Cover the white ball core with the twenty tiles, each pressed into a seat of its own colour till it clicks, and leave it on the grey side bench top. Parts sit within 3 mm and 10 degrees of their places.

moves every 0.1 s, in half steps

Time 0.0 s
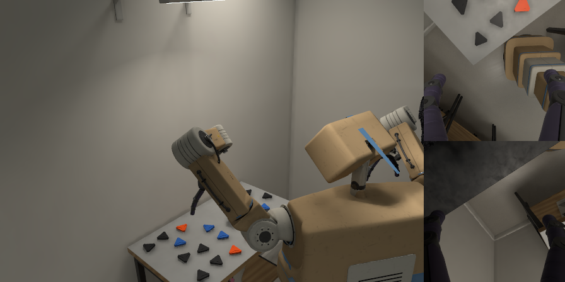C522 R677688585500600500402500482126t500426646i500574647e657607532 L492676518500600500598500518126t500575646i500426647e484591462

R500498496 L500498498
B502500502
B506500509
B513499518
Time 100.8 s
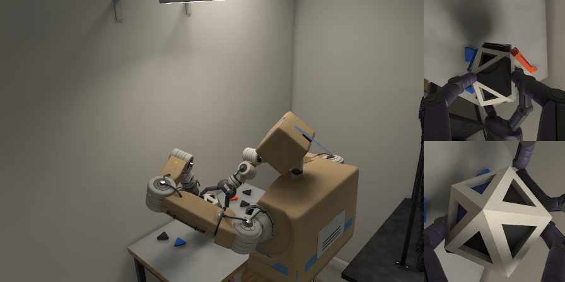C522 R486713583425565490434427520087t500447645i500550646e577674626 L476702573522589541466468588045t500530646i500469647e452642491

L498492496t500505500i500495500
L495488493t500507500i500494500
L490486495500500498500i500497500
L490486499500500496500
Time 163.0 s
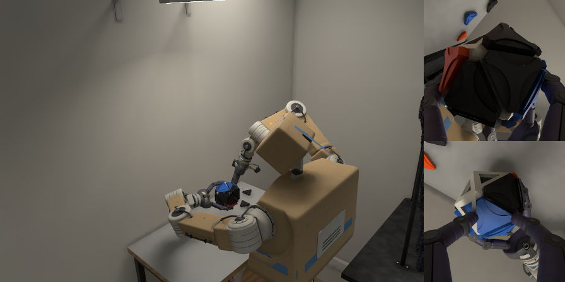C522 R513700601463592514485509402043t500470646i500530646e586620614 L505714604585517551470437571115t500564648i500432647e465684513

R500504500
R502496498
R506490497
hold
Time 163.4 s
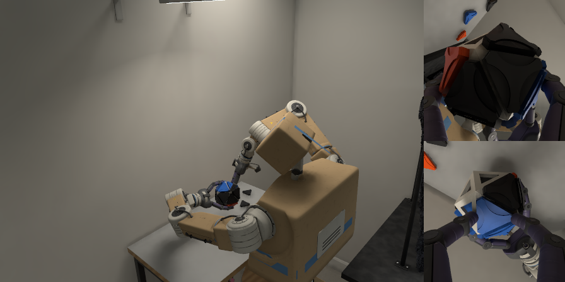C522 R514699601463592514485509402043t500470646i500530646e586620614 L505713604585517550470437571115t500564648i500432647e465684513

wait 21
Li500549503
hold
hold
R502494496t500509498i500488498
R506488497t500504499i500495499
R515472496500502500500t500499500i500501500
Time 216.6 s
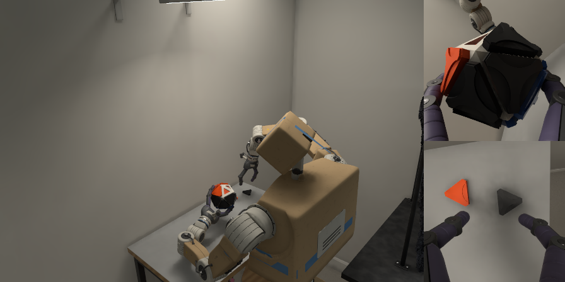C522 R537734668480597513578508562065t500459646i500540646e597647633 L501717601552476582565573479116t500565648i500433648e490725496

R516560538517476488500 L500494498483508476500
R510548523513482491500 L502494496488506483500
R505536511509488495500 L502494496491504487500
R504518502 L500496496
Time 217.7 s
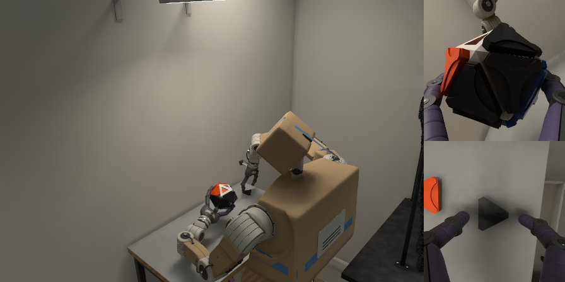C522 R539744673484597518571498571065t500459646i500540646e593653633 L501716601553477582573562471116t500565648i500433648e490725497

hold
hold
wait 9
R503512494502500500500t500505500i500495500
R503528492e498528504
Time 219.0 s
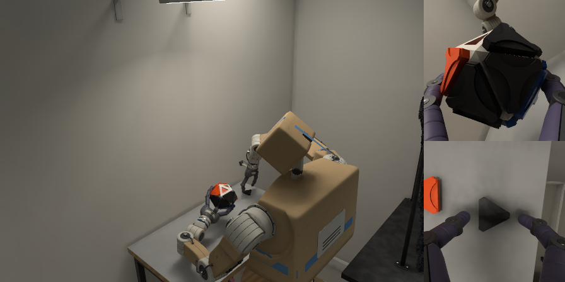C522 R538746673484597519571498571060t500461646i500538646e593654633 L501716601553477582573562471116t500565648i500433648e490725497

R503530492t500505500i500495500e494532501
R503520494t500505500i500495500e492522499
R500508496t500505500i500495500e490514499 Le501496510
Rt500505500i500495500
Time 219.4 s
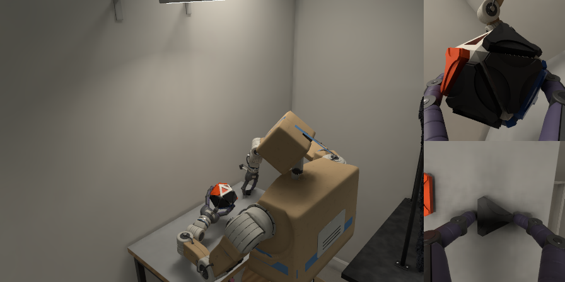C522 R539750672484597519571498571049t500467646i500533646e593658634 L501717601552477582573562471116t500565648i500433648e491725497

Rt500505500i500495500
Rt500505500i500495500
Rt500502499i500496499
Rt500505498i500491498
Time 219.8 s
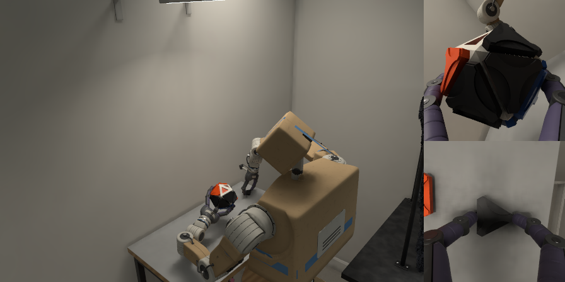C522 R539750672484597519571498571045t500469646i500531646e593658634 L501716601553477582573562471116t500565648i500433648e491725497

Rt500508498i500486497
Rt500509498
R501480494t500509498i500487497 L500494496495502493500
R499460490500502500500 L500494496489504487500
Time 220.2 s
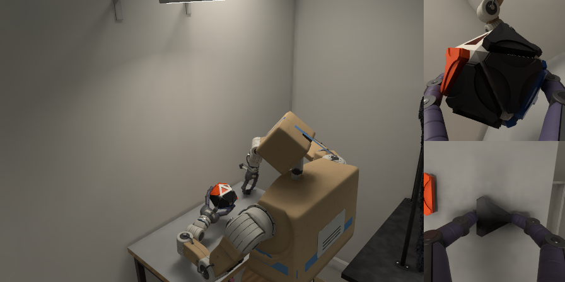C522 R538748672484597519571498570043t500470646i500530646e593657634 L501716602553478582574559468116t500565648i500433648e491725497

R494444481496510504500 L502494496486506478500
R493438473489520509500t500509498 L502494496483506474500
R490436465483528510500 L500496496479508472500
R488438460481530510500 L500496496477508471500e492496499
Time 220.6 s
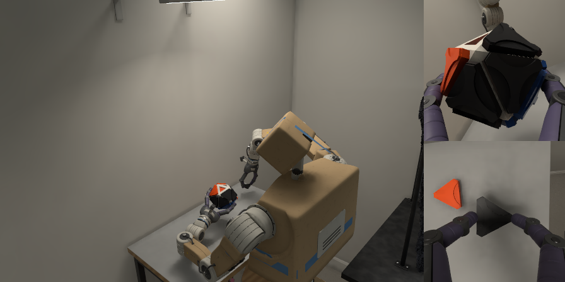C522 R537737667481597514579506561043t500470646i500530646e597651634 L501716601553479582581542459116t500565648i500433648e492725498

R487444456481530510500 L500494496479508472500
R485446452481530510500 L498494496479506470500t500465502
R483448450481530510500 L500494498479506470500
R483450450479530508500 L500496498479508472500t500466502i500540504e492496501
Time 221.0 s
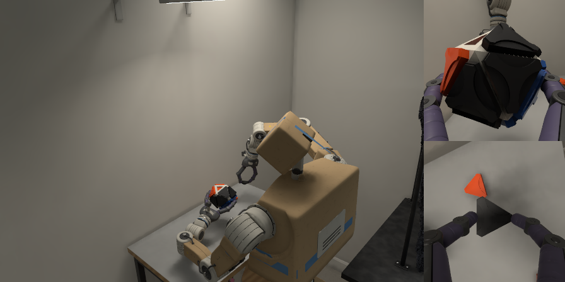C522 R533725657475597505590521537043t500470646i500530646e600647634 L501716602552481583585513449115t500564648i500432648e492725498

R482452448479530508500 L500496498479508472500
R480452445479530508500 L498496496479506472500
R482456444477530508500 L500494496481506472500t500466502
R480456443477530506500e497482494 L502494496483506476500e494496501
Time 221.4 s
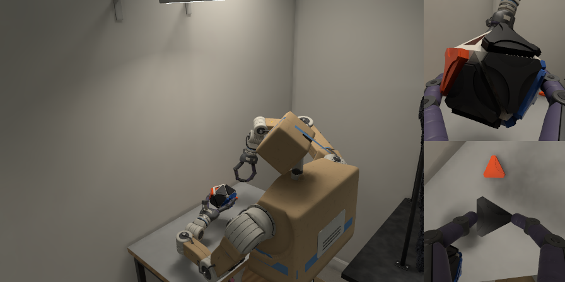C522 R529717647471596497594529516043t500470646i500530646e602645633 L501716601553482583583490445115t500564648i500432648e492725498

R480458443477530504500e495476491 L500494498486504482500
R478458441477530504500 L500496496489502487500i500541504
R478462439475530503500 L500496496495502491500e492496499
R478464441475528503500 Lt500467502
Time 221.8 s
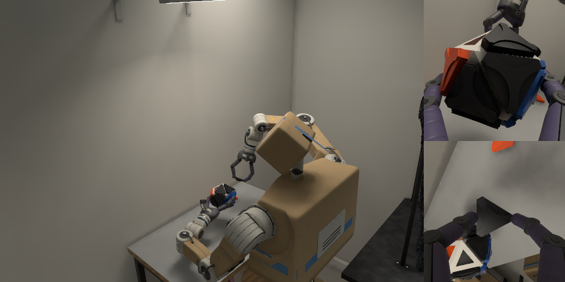C522 R525709636467594489594532490043t500470646i500530646e602642632 L501716601553483583580477444115t500564648i500432648e492725497

R476466439475528503500
R474468439475528503500
R476470441476528501500
R478474443476526499500
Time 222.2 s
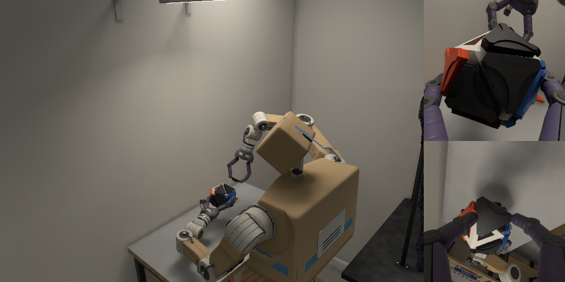C522 R520702623462590480589530465043t500470646i500530646e600642632 L501716601553483583580477444115t500564648i500432648e491725497

R477482449480520500500
R479490455484516500500
R482496462490510501500
R485502470
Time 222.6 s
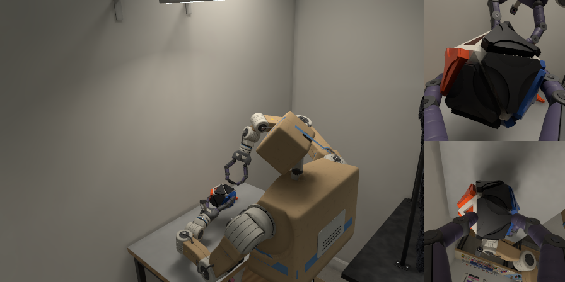C522 R515700613459588474583524451043t500470646i500530646e598644632 L501716601553483583580477444115t500564648i500432648e491725497

R490504483
hold
hold
hold
hold
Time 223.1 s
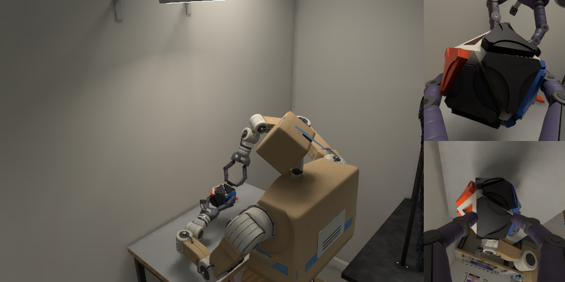C522 R514701612459587474584525451043t500470646i500530646e597644632 L501716601553483583580477444115t500564648i500432648e491725497

hold
Li500542504
R502498498
hold
hold
R500498496
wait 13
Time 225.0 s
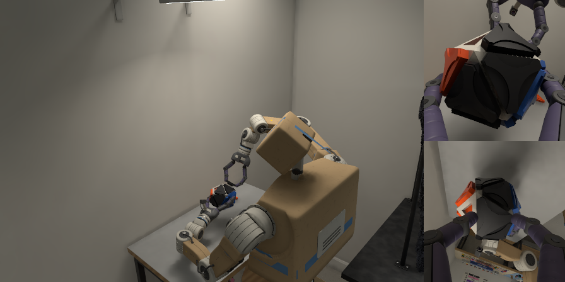C522 R514701612459587474584525451043t500470646i500530646e597644632 L501716601553483583580477444115t500564648i500432648e491725497

R496500496498500498500
R490504495496500498500
R489508493
R493508491
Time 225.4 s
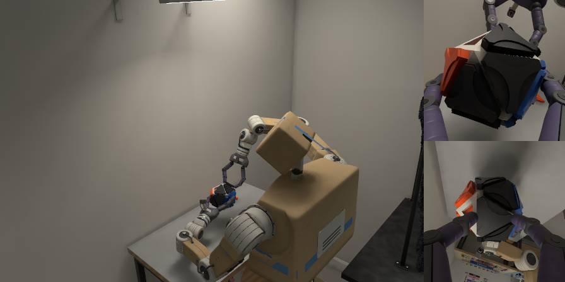C522 R512702612460587472584523451043t500470646i500530646e594645631 L501716601553483583580477444115t500564648i500432648e491725497

R495508489500500500500
R495506489
R493506491
R493506491
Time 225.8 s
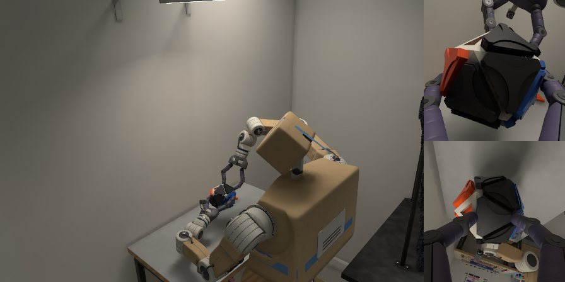C522 R511704611460588472584522451043t500470646i500530646e593646631 L500717601553483583580477444116t500563649i500431647e491725497

R495506491 Lt500468502i500543504
hold
R502496498
R506490501
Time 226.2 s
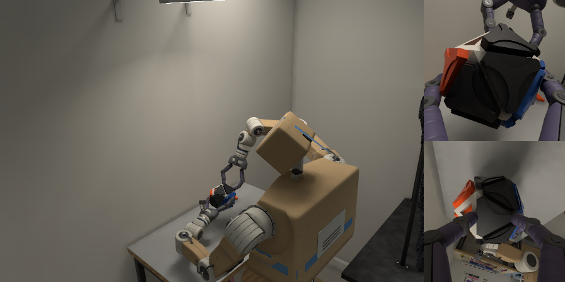C522 R511704611460588472584522451043t500470646i500530646e593646631 L500717601553483583580477444116t500563649i500431647e491725497

hold
R502496498
hold
hold
hold
hold
hold
hold
Li500544504
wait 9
Lt500469502
R500500496
R497502494
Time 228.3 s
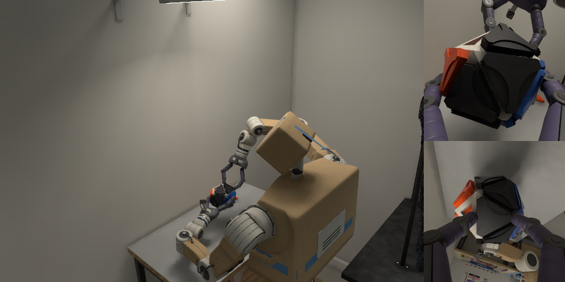C522 R511704611460587472584523451043t500470646i500530646e593646631 L501716601553483583580477444116t500563648i500431647e491725497

R495506491
R493508489
hold
R495504491
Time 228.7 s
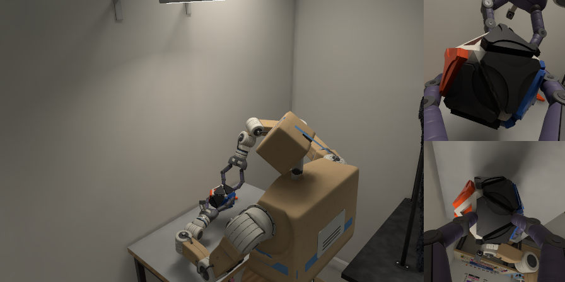C522 R510705610461588472584522451043t500470646i500530646e592646631 L500717601553483583580477444116t500563648i500431647e491725497

R498500496
R504492500 Li500545504
R506490501
R504492498
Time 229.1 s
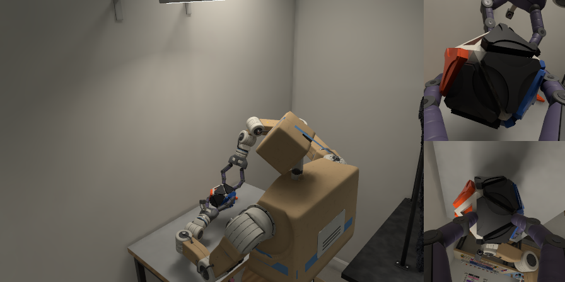C522 R511704611461588472584522451043t500470646i500530646e593646631 L500716601553483583580477444115t500563648i500431647e491725497

R502496498
hold
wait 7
R504494498t500504499i500493499
R508490501t500501500i500499500
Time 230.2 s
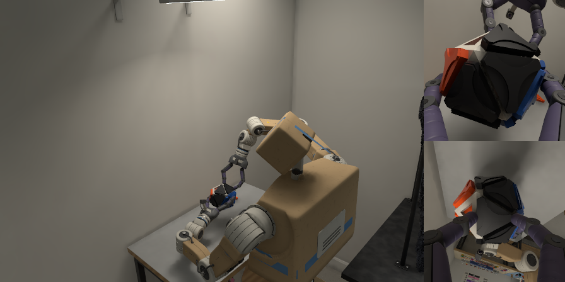C522 R511704611460587472584522451043t500470646i500530646e593646631 L501716601553483583580477444115t500563648i500432647e491725497

R523482509502498500500t500498500i500502500
R540478516504494498500t500496500i500505500
R564488521510484497500t500489500i500511500e544476503
R582502521519474496500e554472502 L502494498502498502500
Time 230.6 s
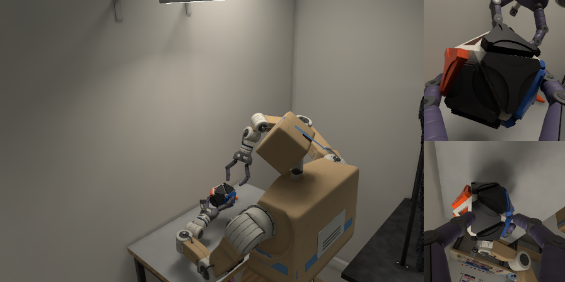C522 R519701615462589474587524456052t500465646i500534646e600643632 L501716601553483583580477444115t500563648i500431647e491725497

R591514518523470494500e554480502 L502494498505498507500i500545504
R591524514521468492500e550482499 L502496496510498515500
R587532512519468490500i500502501e546490499 L500498496516496524500
R585536509519466490500e540500500 L498496498519494530500
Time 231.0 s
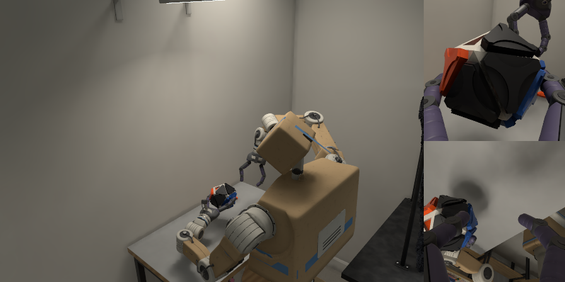C522 R538706619471594480595525480065t500459646i500540646e613639633 L501716601553483583583489445115t500563648i500431647e491725497

R584540507519466490500e538502500 L498496498521492532500
R584544507519466490500e536498498 L500496496521492532500
R582546505517466490500e530504497 L500496496521494532500
R580548505515466488500 L500496496521494532500
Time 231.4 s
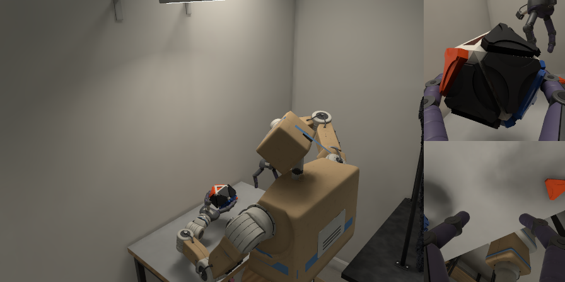C522 R556716622481597487598520508066t500459646i500541647e623640633 L501717601553484583584517449115t500563648i500432647e489725495

R578552505515466488500 L500496498521494532500
R576556504515466488500 L500498496523494533500
R574558502513466487500 L500496496523494533500
R568560501512466485500 L500496496521494532500
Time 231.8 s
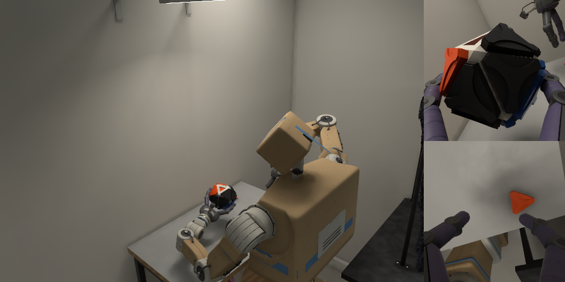C522 R572729623492600494594509533066t500459646i500541647e629645633 L501717602553484583579545458115t500564648i500432648e488725494

R560560501512468485500 L500496498519494528500i500545504
R548556501509472489500 L500496498516496524500t500469502
R530548499507480493500 L500496496512496519500
R516536498505488494500 L500496496508498515500
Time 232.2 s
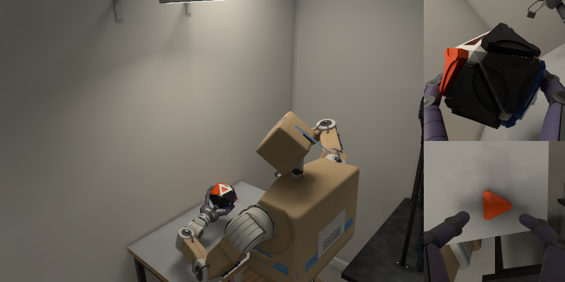C522 R582740624500600499586500551066t500459646i500541647e630651635 L501717602553485583571562466115t500564648i500432648e486725493

R506518497
hold
hold
hold
hold
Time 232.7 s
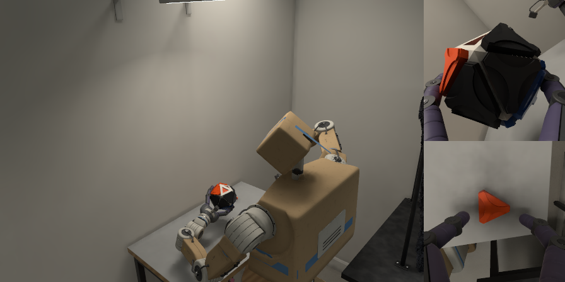C522 R584744624502600501584498554066t500459646i500541647e629652635 L501717602553485583568566468115t500564648i500432648e486725493

hold
R498496498
Re490490499
Lt500470502
Li500546503
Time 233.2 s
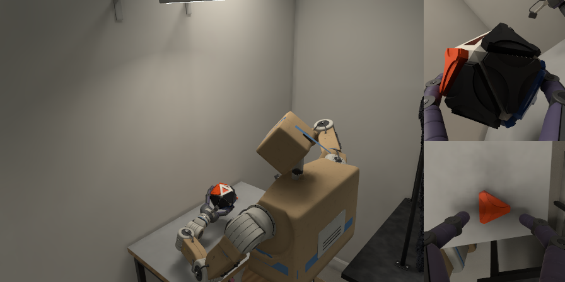C522 R584744624502600501584498554066t500459646i500541647e628651635 L501717602553485583568566468115t500564648i500432648e486725493

hold
hold
Li500544503
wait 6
R500512498t500505501i500495500
R498526500
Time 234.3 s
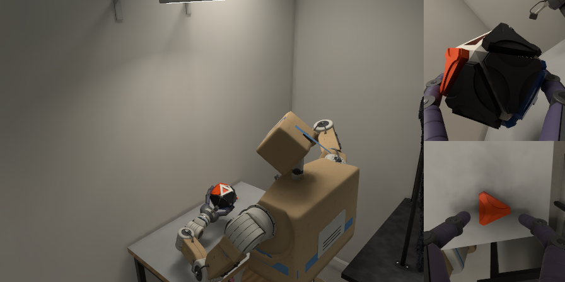C522 R583745625502600501584498554064t500460646i500540647e628652635 L501717601553485583568566468115t500564648i500433648e486725493

R498528500t500505500i500495500
R500518498502498502500t500505500i500495500
R500508496t500505500i500495500 L500494496502500500500
Rt500505500i500495500
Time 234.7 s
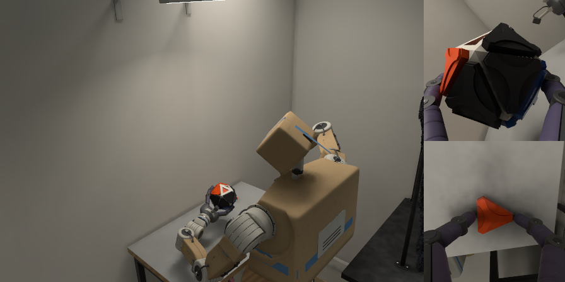C522 R583750625501600501584498554049t500468646i500534647e627654636 L501717601553485583568566468115t500564648i500433648e486725493

Rt500506500i500494500
Rt500506500i500494500
Rt500502499i500496499
Rt500505498i500491498
Rt500508497i500486496
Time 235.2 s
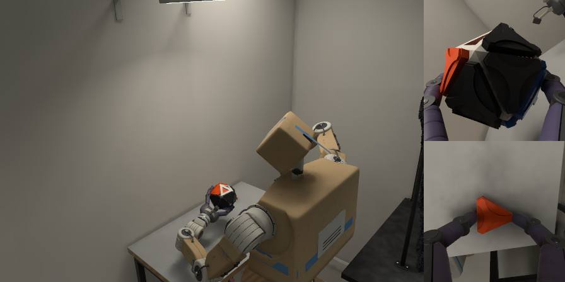C522 R583750625501600501584498554045t500470646i500531647e627654636 L501717601553485583568566468115t500564648i500433648e486725493

Rt500510498
R498482498i500486497
R494462497
R479440494498494504500
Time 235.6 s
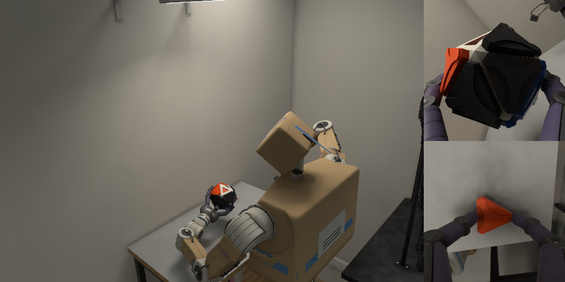C522 R582745625501600501584499555043t500471646i500531647e628653635 L501717602553485583568566468115t500564648i500433648e486725493

R461424492493486509500
R445418488490478515500
R433416487492476517500
R423418486492474519500
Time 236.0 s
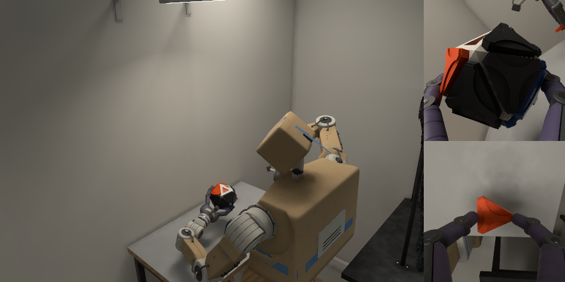C522 R570728623490599495574511567043t500471646i500531647e628646634 L501717601553485583568566468115t500564648i500433648e486725493

R415424485492474519500
R413430484492474521500e466468494
R413434484494476521500
R411438484496476522500
